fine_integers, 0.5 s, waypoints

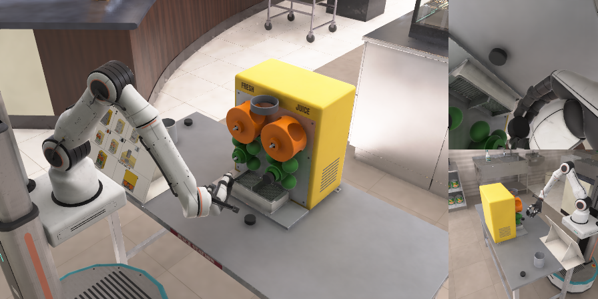R 445 -344 146, 94 35 4, -4 23 -97, 33, tips 21 37 176, 34 91 178, 9 90 178, -14 60 80, -31 59 72. Base. Camera -469 -1208 1135, 60 57 -56, 69 -73 -1
44484,-34413,14630,-11850,10419,-7764,3271,2123,3654,17628,3408,9077,17792,916,9035,17798,-1446,6013,8003,-3103,5920,7215,0,0,0

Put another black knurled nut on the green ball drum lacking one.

46509,-30153,16213,-6642,14242,-5778,1818,2216,5088,17327,3272,8324,17592,882,8379,17556,-1433,6017,8009,-3042,5902,7256,-2,-5,1
